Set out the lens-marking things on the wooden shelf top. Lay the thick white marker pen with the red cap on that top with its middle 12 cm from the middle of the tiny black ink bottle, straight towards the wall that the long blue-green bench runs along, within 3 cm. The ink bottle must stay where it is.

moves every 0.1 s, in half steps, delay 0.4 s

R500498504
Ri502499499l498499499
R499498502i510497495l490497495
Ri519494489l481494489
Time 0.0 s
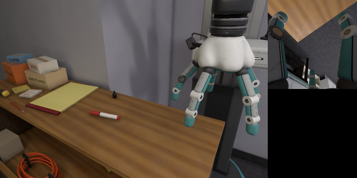C525 R544549334500600500583500445158t500410647i585472647m553573647r447573647l415472647e583435414

Ri518494489l482494489
Ri516495489l484495489
Ri512496491l488496491
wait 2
R497498505
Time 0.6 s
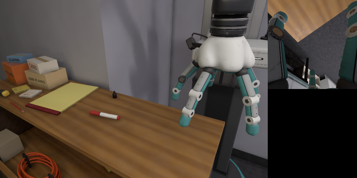C525 R544549334500600500583500445158t500410647i603466637m553573647r447573647l397466637e583435414

R487500515500506500500t500504500m498497500r502497500
R474504527500514500500t500507500m496494500r504494500
R459510537498524499500t500510500m494492500r506492500
R447514546500530500500t500510500m494492500r506492500
R436516556500532500500t500509500m494492500r506492500
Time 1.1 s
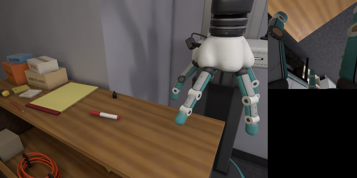C525 R543549335500600500583500444158t500410647i613463629m553573647r447573647l387463629e583435414

R428518563500532500500t500507500m494492500r506492500
R426520566500532500500t500505500m494491500r506491500
R426520566500530500500t500505500m494491500r506491500
R425520564499530502500t500506500m493491500r507491500
R425522564501532503500t500507500m493491500r507491500
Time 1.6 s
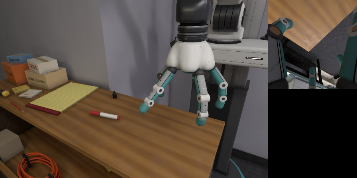C525 R529553346500600500566500425134t500425647i613463629m544560647r456561647l387463629e578435417

R427524565502532501500t500508500m493491500r507491500
R427524565500532500500t500508500m493491500r507491500
R428526563500532500500t500508500m493491500r507491500
R428528563502532501500t500508500m493491500r507491500
R428528563501532503500t500508500m493490500r507490500
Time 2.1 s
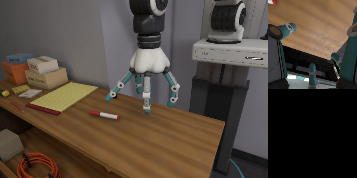C525 R508559364500600500541500409106t500434647i613463629m534547647r466547647l387463629e569437422

R429530561499530502500t500509500m493490500r507490500
R432534560500530500500t500510500m493490500r507490500
R433538559502532501500t500511500
R437542554501532503500t500512499m496495499r504495499
R445546549499532502500t500512499m497496499r503496499
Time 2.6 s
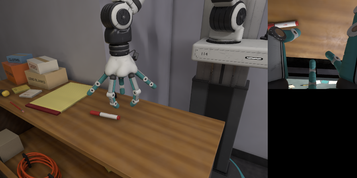C525 R486568382501600499508499400071t500449647i613463629m523532647r477532647l387463629e554443426

R460546539500532500500t500511500
R474542527502530501500t500502499m498497499r502497499
R486534513501524503500t500511495i498501502m493490495r507490495l502501502
R495524504499518502500t500502500i500501500m500500501r500500501l500501500
R501510503i500500499l500500499
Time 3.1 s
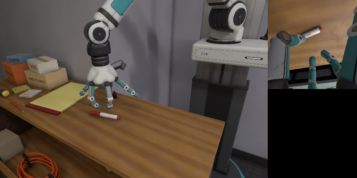C525 R470579395501600499480500402048t500465646i613463629m517524646r483524646l387463629e544451428

R503502502t500499503i501499499l499499499
Rt500506498i498500501m497496498r503495498l502500501
Rt500501500i501500500m501501500r499501500l499500500
hold
hold
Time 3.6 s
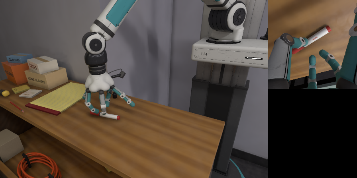C525 R467586398500600499464500407040t500470646i612464630m516522647r484522647l388464630e538457428

R502496501
R503496502
hold
hold
hold
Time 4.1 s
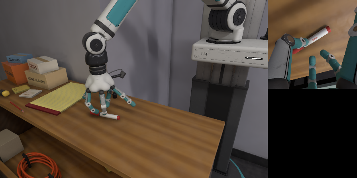C525 R467586398500600499464500407041t500472646i613463629m517523647r483523647l387463629e538457428

R499512513500502500500
R496528523
R499534518
R502528505t500501500m499498500r501499500
R502520501t500504500m497496500r503496500
R502512501m497496500
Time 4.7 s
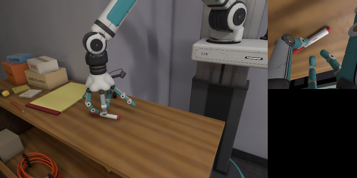C525 R467587399500600499464500407041t500472646i613464629m517523647r483523647l387464629e538457429

Rt500504500m497496500r503496500
Rt500504500m497496500r503496500
Rt500504500m497496500r503496500
Rt500504501m497495500r503496500
Rt500504501m497495500r503495500
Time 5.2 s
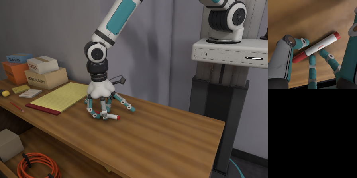C525 R467595401500600499464500407035t500475646i613464629m515520647r485520647l387464629e535461429

Rt500505500m496495500r503495500
Rt500506500m496495500r504495500
Rt500502499m497497499r504495499
R502490501t500504498i499500501m497496498r503497498l501500501
R502480501t500509495i496501503m495493495r504494495l504501503
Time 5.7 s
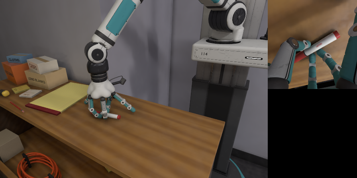C525 R467595401500600499464500407022t500480647i613464629m511514647r489515647l387464629e535461429

R502468501t500514492i494502505m494490493r506491493l506502505
R502460501t500515492i494502505m494490493r506490493l506502505
R502462501i494502505l506502505
R502470501i494502505m494490494l506502505
R502484501i494502505m495490494l506502505
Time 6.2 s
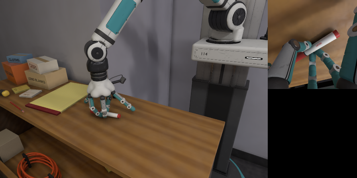C525 R467593401500600499464500407015t500483647i612464630m508512647r492512647l388464630e536460429

R502492501i494502504r505490494l506502504
Ri494502504m495489494l506502504
R502498501i494502503l506502504
R501498503i494502503r504490494l506502503
R493490512i495502503
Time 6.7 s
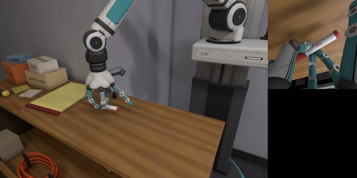C525 R467585401500600500464500407013t500484647i602467638m507511647r492511646l398467638e539456430

R485482526t500514492i494502503
R477482542m496489494l504501502
R471490552
R468508558
R467524555
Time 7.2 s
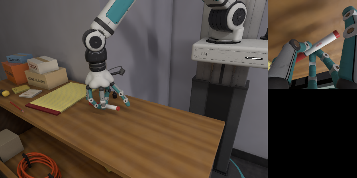C525 R466584403500600499464500407013t500484647i593470643m507511647r492511646l407470643e539455432

R479538538
R492542518r503489495l501500500
R501538507
R501528503
R502518501
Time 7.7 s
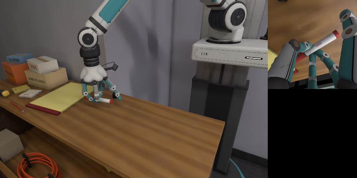C525 R458585415501600499464500407013t500484647i590471645m508511647r492511646l410471645e534458437

R503510499
R504504500m497488494
hold
hold
R502498501t500511494m498491496r502492496
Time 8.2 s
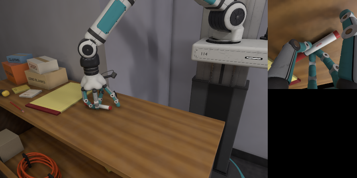C525 R456595418501600499464500407013t500484647i590471645m508511647r492511647l411471645e530464437

R502496501t500504498m499497499r501497499
R504494500t500499500m500501500r500501500
R504492500
R502482501m501501500r499501500
R502472501t500500499
R502454501t500497499m502502499r497502499
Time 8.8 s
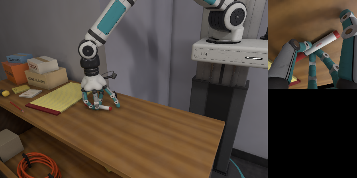C525 R456595418500600500464500407015t500483647i590471645m508511647r492511647l411471645e530464437

R502434501t500493499i508497496m505506499r495506499l492497496
R502418501t500491500i513496492m507508500r494508500l487496492
R502410501t500490500i513496492m508510500r493510500l487496492
R503408502t500490500i513496491m508510500r493510500l487496491
R503414502t500490500i510497493m507510500r493510500
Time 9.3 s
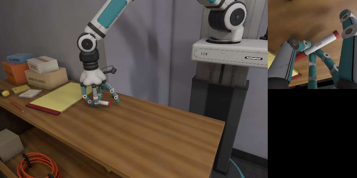C525 R456585418500600499464500407022t500479646i591471644m510514646r489514646l410470644e534458438

R502428501t500489500i508497493m507510500r493510500l493498495
R502442501t500491500i505498495m506509500r494509500l495498496
R502468501t500495500l495499496
R502488501i502499498l496499497
hold
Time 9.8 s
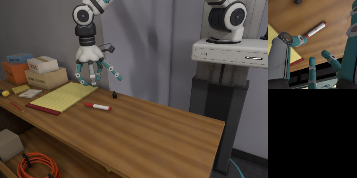C525 R456563418500600499464499407053t500464647i608465633m520527646r480527646l393465634e541450440

hold
hold
hold
hold
hold
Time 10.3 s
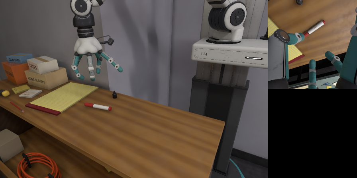C525 R456558418500600500464500407069t500458647i612463629m525534646r475534646l387463629e543447441

hold
hold
hold
hold
hold
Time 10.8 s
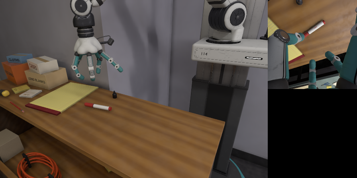C525 R456558418500600499464500407069t500458647i612463629m525535646r475534646l387463629e543447441

done
